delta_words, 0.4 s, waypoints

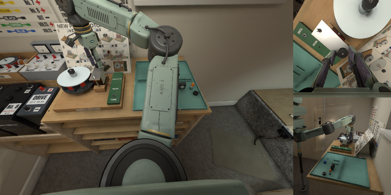R -259 314 481, 0 100 0, -75 0 67, 36. Base. Head -3 52. Camera 468, 0 78 62, 100 0 0

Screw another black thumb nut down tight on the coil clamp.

R down 1 ccw 53 B500500500 E501499
